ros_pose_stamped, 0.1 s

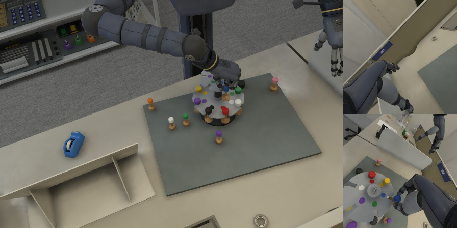R 517 -50 227, 0 0 -100, 13 99 0, 7, tips 15 30 125, 16 59 126, 7 45 63, -10 43 56, -22 41 51. L 570 250 302, 0 0 -100, -100 0 0, 96, tips 15 12 123, 21 -106 124, 4 -106 125, -13 -107 122, -28 -104 102. Camera 1249 -313 1045, -63 6 -77, 21 97 -10
right_pose: {position: {x: 0.5172, y: -0.0498, z: 0.2271}, orientation: {x: -0.064, y: -0.998, z: 0.001, w: 0.001}}
right_gripper: {position: 0.0071}
right_thumb: {thumb_x: 0.0146, thumb_y: 0.0302, thumb_z: 0.1246}
right_index: {index_x: 0.0156, index_y: 0.0594, index_z: 0.1256}
right_middle: {middle_x: 0.0067, middle_y: 0.0452, middle_z: 0.0625}
right_ring: {ring_x: -0.0104, ring_y: 0.0426, ring_z: 0.0560}
right_little: {little_x: -0.0219, little_y: 0.0415, little_z: 0.0512}
left_pose: {position: {x: 0.5705, y: 0.2501, z: 0.3025}, orientation: {x: 0.707, y: -0.707, z: 0.000, w: 0.000}}
left_gripper: {position: 0.0960}
left_thumb: {thumb_x: 0.0150, thumb_y: 0.0120, thumb_z: 0.1231}
left_index: {index_x: 0.0211, index_y: -0.1057, index_z: 0.1242}
left_middle: {middle_x: 0.0040, middle_y: -0.1062, middle_z: 0.1253}
left_ring: {ring_x: -0.0125, ring_y: -0.1069, ring_z: 0.1215}
left_little: {little_x: -0.0281, little_y: -0.1044, little_z: 0.1022}

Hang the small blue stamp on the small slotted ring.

right_pose: {position: {x: 0.5049, y: -0.0505, z: 0.2275}, orientation: {x: -0.064, y: -0.998, z: -0.003, w: -0.003}}
right_gripper: {position: 0.0000}
right_thumb: {thumb_x: 0.0159, thumb_y: 0.0458, thumb_z: 0.1203}
right_index: {index_x: 0.0185, index_y: 0.0448, index_z: 0.1199}
right_middle: {middle_x: 0.0066, middle_y: 0.0452, middle_z: 0.0624}
right_ring: {ring_x: -0.0106, ring_y: 0.0429, ring_z: 0.0556}
right_little: {little_x: -0.0212, little_y: 0.0407, little_z: 0.0514}
left_pose: {position: {x: 0.5704, y: 0.2501, z: 0.3024}, orientation: {x: 0.707, y: -0.707, z: 0.000, w: 0.000}}
